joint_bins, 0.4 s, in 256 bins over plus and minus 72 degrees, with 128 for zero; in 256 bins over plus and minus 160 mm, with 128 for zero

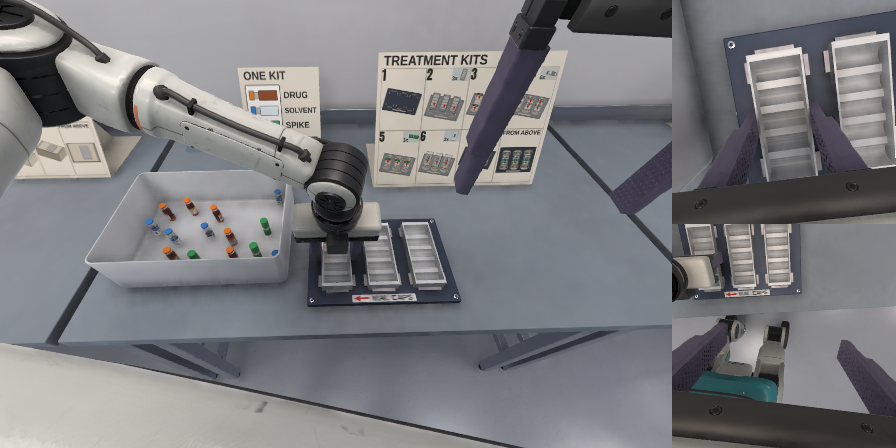R joints 110 35 -67 109 -61 115 -97, 345 -143 322, 0 0 -100, 0 -100 0, 128. L joints 100 20 -113 112 79 -72 106, 418 61 31, 21 4 -98, 20 -98 0, 57. Torso joints 384. Base. Head 10 52. Camera 144 13 486, 60 11 -79, 17 -98 0

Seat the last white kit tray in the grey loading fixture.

128 128 128 128 128 128 128 255 128 128 128 128 128 128 128 133 128 128 128 128 128 128
